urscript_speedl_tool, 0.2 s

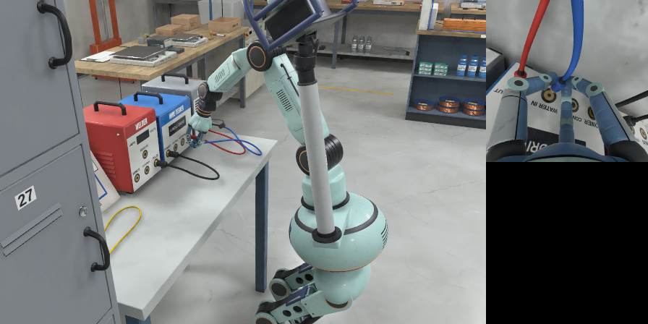R -213 774 1719, -32 94 12, -35 0 -94, 7, tips 0 -25 146, 5 0 146, -5 1 147. Base. Camera 1696, -1 45 89, 100 1 0

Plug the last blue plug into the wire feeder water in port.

speedl(in_tool([0.000, 0.000, 0.000, 0.00, 0.00, 0.00]), a=5)
rq_move(209)
set_thumb([0.000, 0.000, 0.000])
set_index([0.000, 0.000, 0.000])
set_middle([0.000, 0.000, 0.000])
set_base([0.000, 0.000, 0.00])
